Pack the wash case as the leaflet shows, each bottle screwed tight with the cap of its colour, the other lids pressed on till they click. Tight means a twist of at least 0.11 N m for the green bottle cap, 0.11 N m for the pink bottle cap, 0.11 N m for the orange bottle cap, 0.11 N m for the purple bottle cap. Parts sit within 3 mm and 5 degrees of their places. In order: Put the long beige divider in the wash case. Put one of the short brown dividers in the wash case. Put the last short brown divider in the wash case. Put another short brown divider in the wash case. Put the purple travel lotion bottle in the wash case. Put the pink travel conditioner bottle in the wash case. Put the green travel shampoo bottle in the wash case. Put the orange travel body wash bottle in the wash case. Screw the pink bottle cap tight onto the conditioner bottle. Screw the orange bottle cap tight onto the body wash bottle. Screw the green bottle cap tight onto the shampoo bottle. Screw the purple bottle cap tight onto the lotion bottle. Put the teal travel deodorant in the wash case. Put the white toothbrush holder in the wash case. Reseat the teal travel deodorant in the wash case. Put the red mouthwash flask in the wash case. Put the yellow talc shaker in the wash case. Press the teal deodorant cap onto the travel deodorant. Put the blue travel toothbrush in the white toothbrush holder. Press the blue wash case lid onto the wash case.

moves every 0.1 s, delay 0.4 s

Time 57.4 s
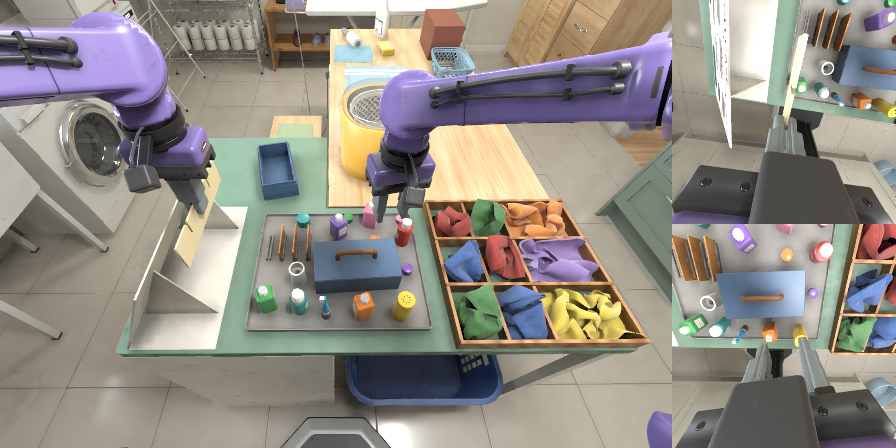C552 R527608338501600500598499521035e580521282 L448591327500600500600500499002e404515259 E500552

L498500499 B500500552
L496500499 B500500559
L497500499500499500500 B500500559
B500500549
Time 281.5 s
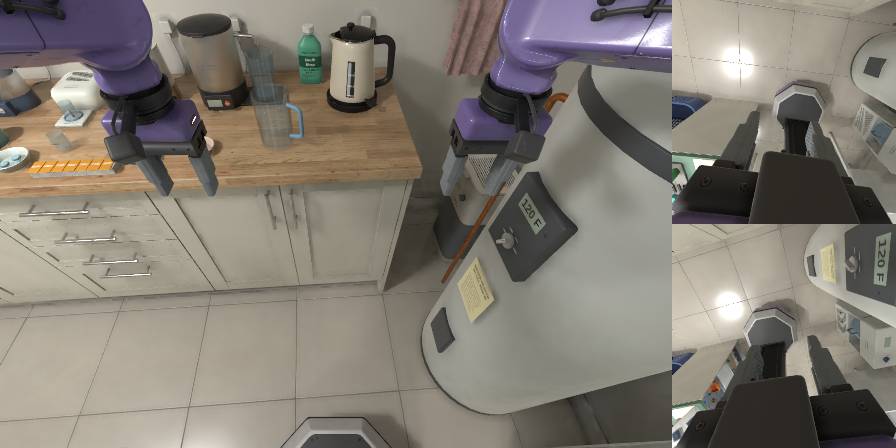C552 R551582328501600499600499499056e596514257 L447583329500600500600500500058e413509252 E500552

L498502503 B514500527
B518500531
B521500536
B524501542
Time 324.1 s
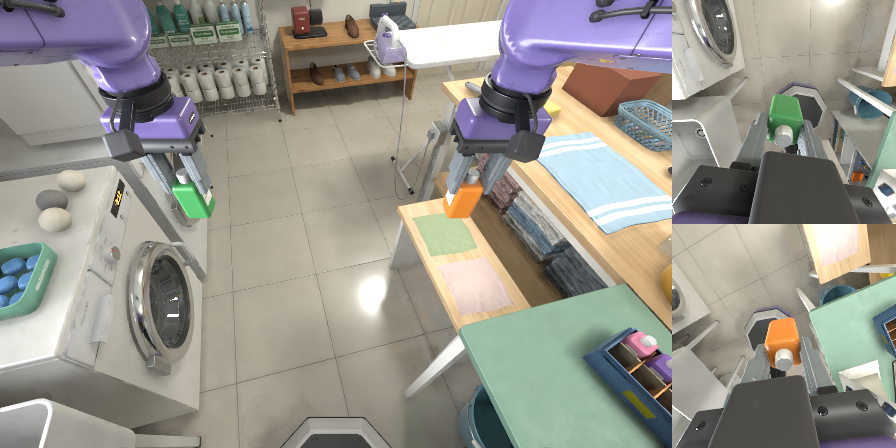C552 R552582330500600500600500500038e595514262 L446582330500600500600500500038e412509253 E500552

B516498421
B516498419
B517498417
B517498415
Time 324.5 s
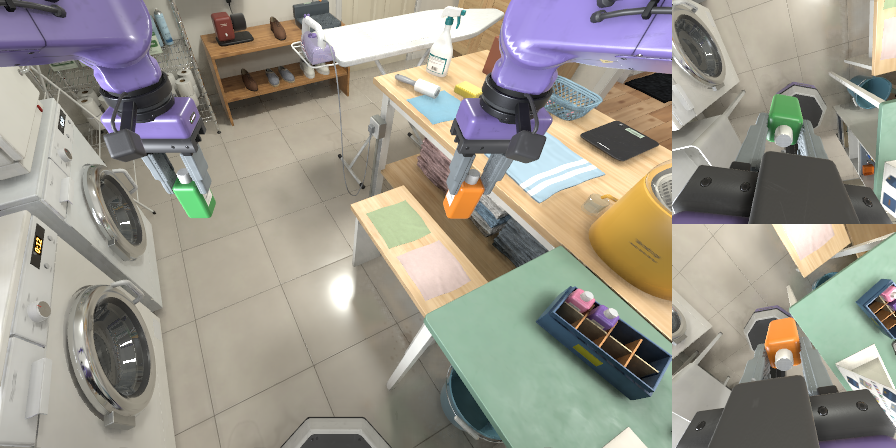C552 R552582330500600500600500500038e595514261 L446583330500600500600500500038e412509251 E500552

B517498415
B517498415
L501499499 B517498417
B516498418
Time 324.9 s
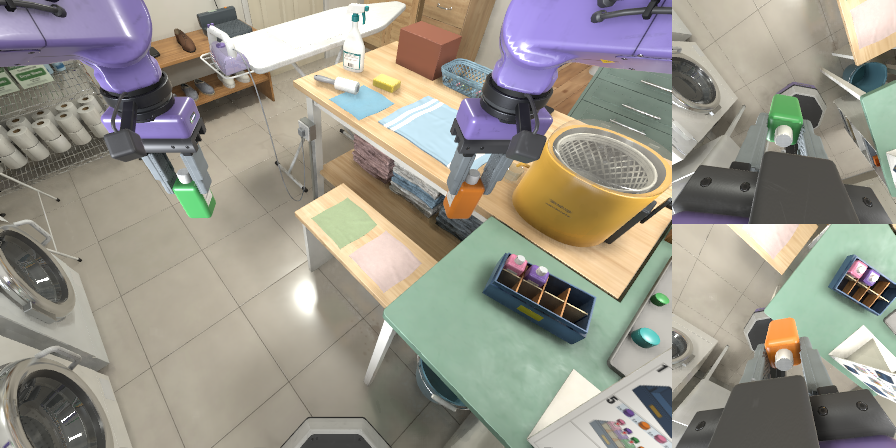C552 R552582330500600500600500500038e595514262 L446583330500600500600500500038e412509251 E500552

B516498420
B515498423
B514498427
B513498431
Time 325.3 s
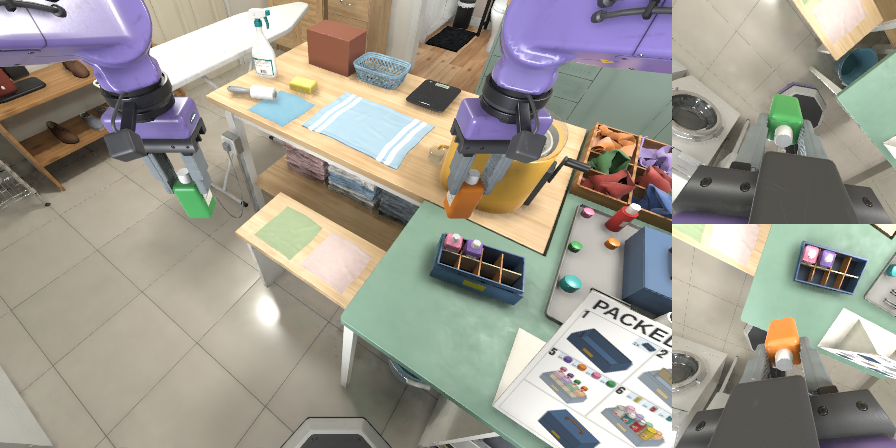C552 R552582330500600500600500500038e595514261 L446583330500600500600500500038e412509251 E500552

B513498435
B512498440
B511498446
B509498452
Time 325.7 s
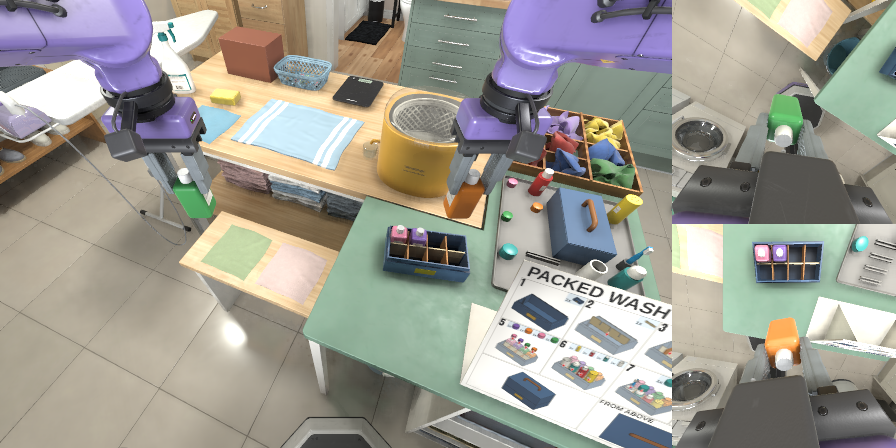C552 R552582329500600500600500500038e595514261 L446583330500600500600500500038e412509252 E500552

R499499499 B508498458
L499499498 B506498464
B505498471
R499499500 B504498478
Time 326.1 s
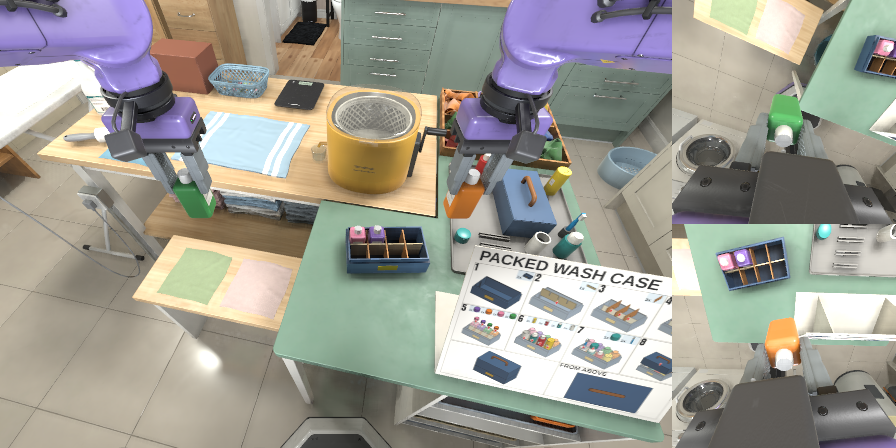C552 R552582329500600500600500500038e596514260 L446583330500600500600500500038e412509253 E500552

L499500499 B503498485
R498500500 L498500500 B501498492
hold
hold
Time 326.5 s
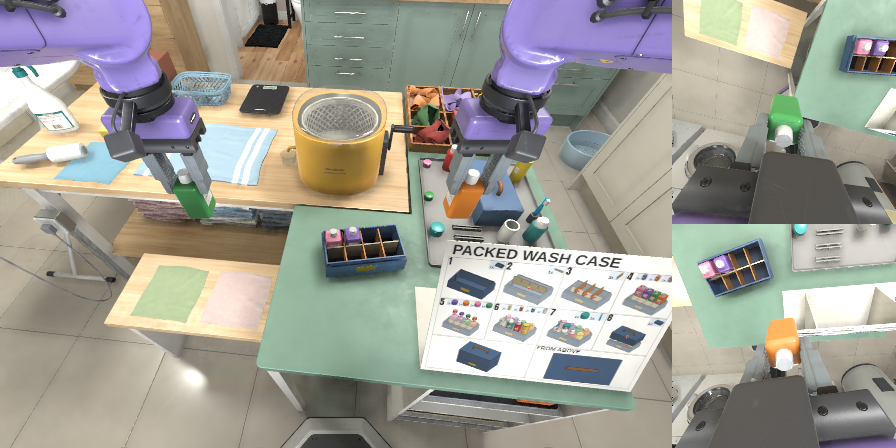C552 R552582330500600500600500500038e596514260 L446582330500600500600500500038e413509254 E500552

hold
R501499500
hold
hold
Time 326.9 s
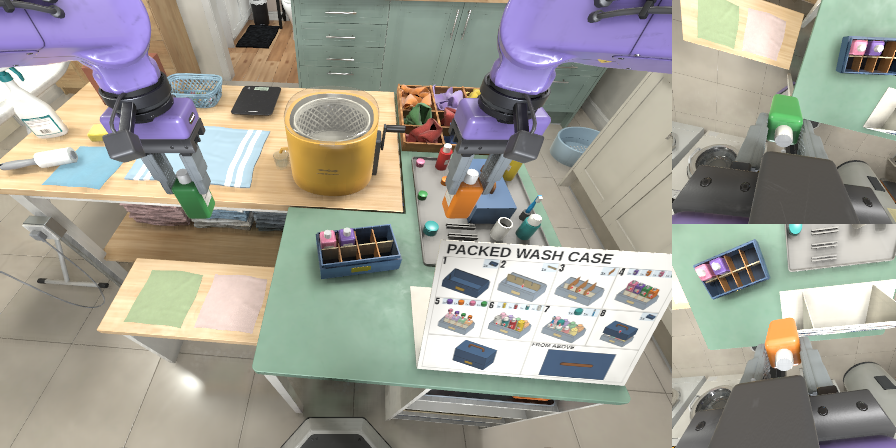C552 R552582330500600500600500500038e596514260 L446583330500600500600500500038e413509255 E500552

hold
hold
R498500502500497500500 B500500500
R496501505500494500500
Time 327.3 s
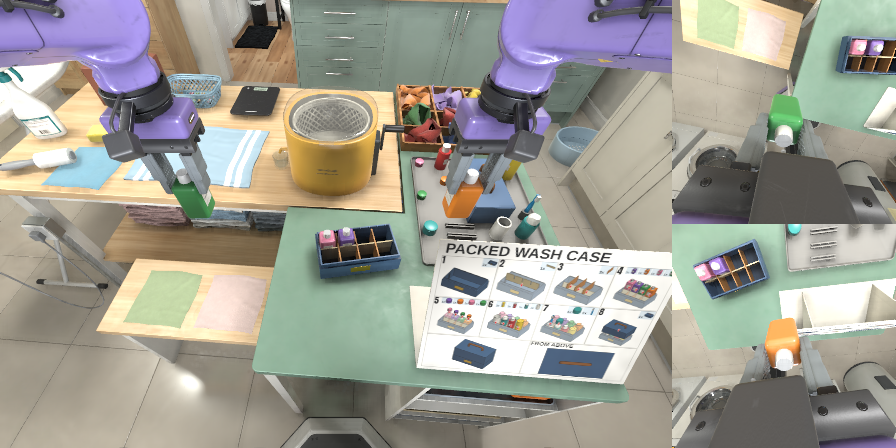C552 R552582330500600500600500500038e596514260 L446583330500600500600500500038e413509255 E500552

R495503509500489500500
R493504513500486500500
R492505516500483500500
R490505518500481500500
R489506520501479500500
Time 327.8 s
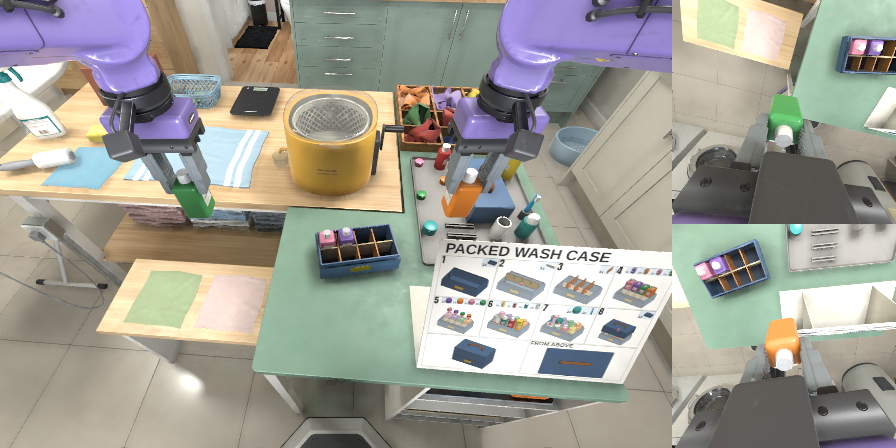C552 R551582331500600500600500503038e596514261 L446583330500600500600500500038e413509255 E500552

R488506520501479500500
R488506520501479500500
R488506520500479500500e494513523
R488506520500479500500
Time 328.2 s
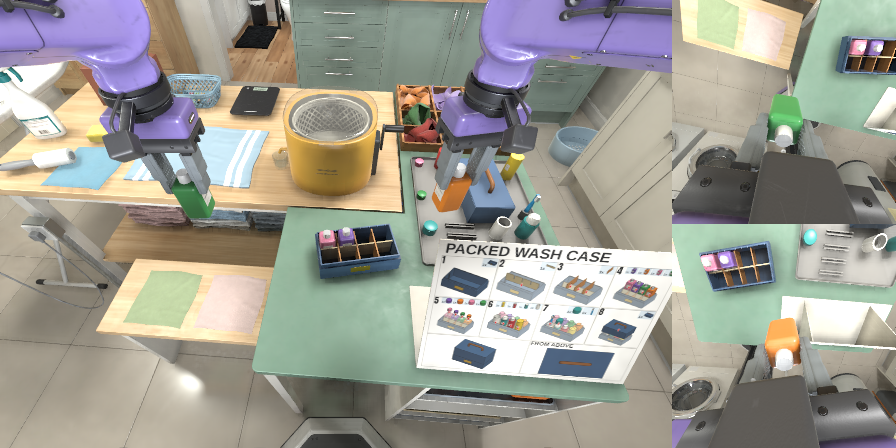C552 R549584335500600499598500522038e594516267 L446583330500600500600500500038e413509255 E500552

R489506520500479500500
R489506520501479500500
R489506519501479500500
R488506519501479500500
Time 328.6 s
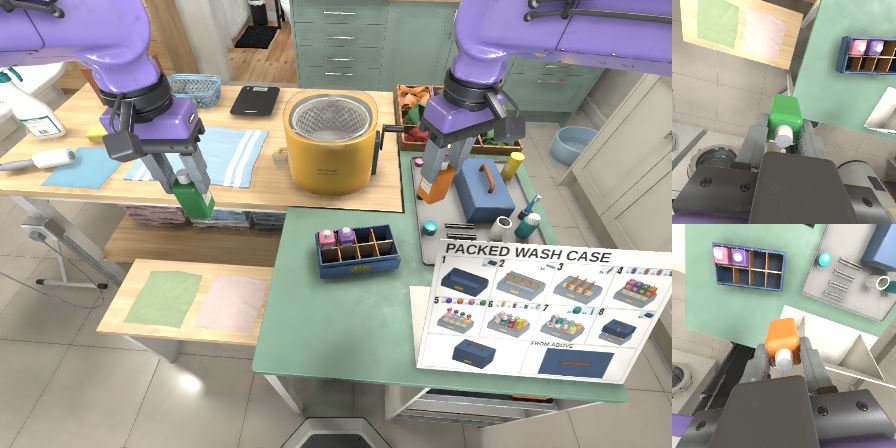C552 R545586343500600500589500546038e592520274 L446583330500600500600500500038e413509255 E500552

R489507519500479500500
R489507519500479500500
R489508519500479500500
R490511517501479501500e492518517
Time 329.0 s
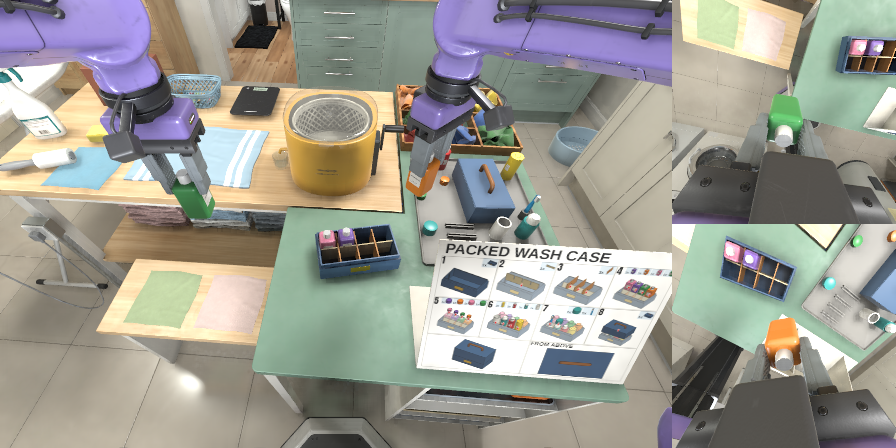C552 R541589350501600500575500567038e588524282 L446583330500600500600500500038e413509255 E500552

R491516514501479501500e495519516
R494523511501479500500e499520514
R495529509501479500500
R496532507500479500500
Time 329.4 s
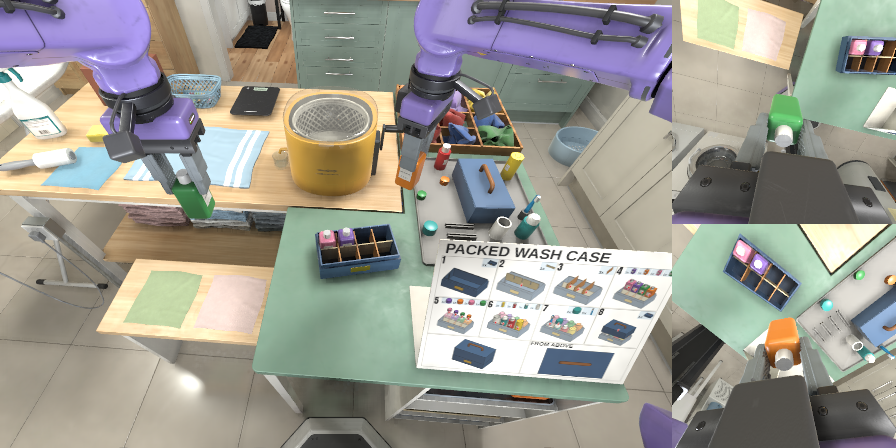C552 R537591356501600500556500583038e584529288 L446583330500600500600500500038e413509255 E500552

R496533506500479500500
R497532506500479500500
R497532506501479500500
R498532506501479500500
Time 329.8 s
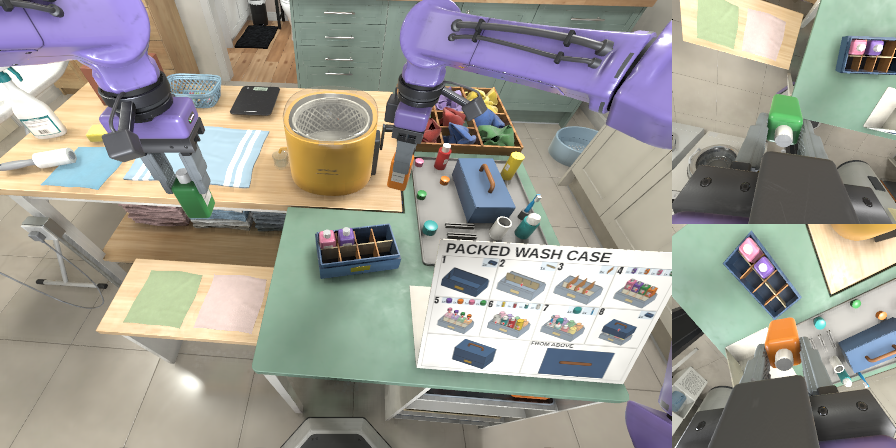C552 R534598361501600500533499594038e583536293 L446582330500600500600500500038e413509255 E500552

R498534506500480500500
R498538505500484500500
R498543504500489501500e500525510
R498546502e500525509
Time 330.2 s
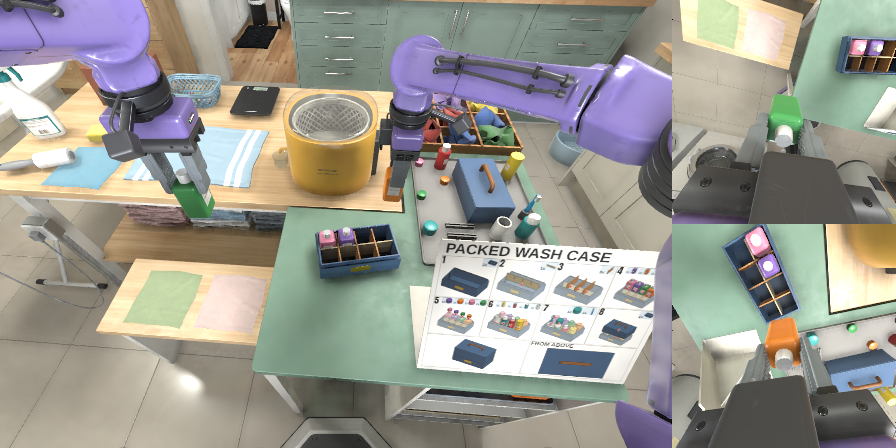C552 R533610363501600500508500600038e583542297 L446582330500600500600500500038e413509255 E500552

R499545501e499524508
R500538500e498519506
R500529500
R500516500
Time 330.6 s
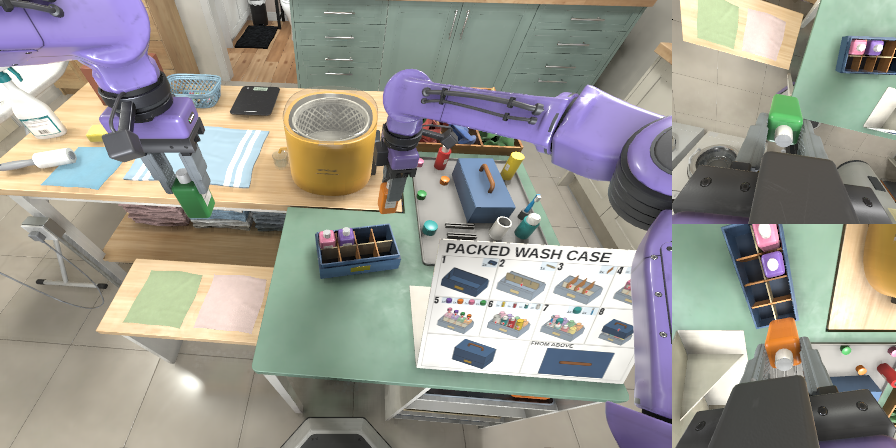C552 R532623365500600500488500599038e582550300 L446582330500600500600500500038e413509255 E500552

R500507500
hold
hold
hold
